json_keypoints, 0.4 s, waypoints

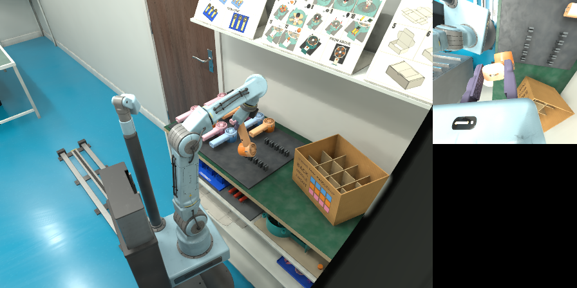R 371 89 297, -17 30 -94, 85 52 1, 35. Base. Camera -178 -881 1085, 32 71 -63, 89 -46 -7
{"arm": {"points": [391.5, 53.2, 410.1, 347.9, 74.8, 297.0, 394.9, 103.3, 297.7]}, "base": [0.0, 0.0, 0.000]}

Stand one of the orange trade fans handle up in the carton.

{"arm": {"points": [420.3, -23.3, 430.3, 407.1, 32.6, 324.5, 427.1, 33.5, 324.4]}}
